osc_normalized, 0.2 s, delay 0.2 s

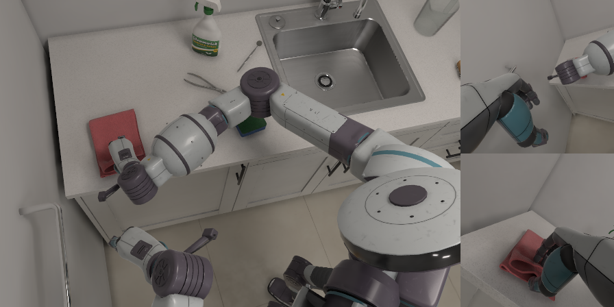R 781 11 35, 18 -14 -97, 75 -62 23, 35, tips 21 30 153, 30 86 154, 6 86 155. L 501 249 305, -1 0 -100, -100 0 1, 60, tips 21 -18 153, 30 -98 155, 5 -98 154. Camera 322 365 1300, 13 -40 -91, -86 -50 10

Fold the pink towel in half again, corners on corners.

[-0.039, 0.019, 0.120, 0.079, 0.097, 0.001, 0.41, 0.000, 0.000, 0.000, 0.000, 0.000, 0.000, 0.000, 0.000, 0.000, 0.000, -0.001, 0.000, 0.000, 0.000, 0.000, -0.02, 0.000, 0.000, 0.000, 0.000, 0.000, 0.000, 0.000, 0.000, 0.000]
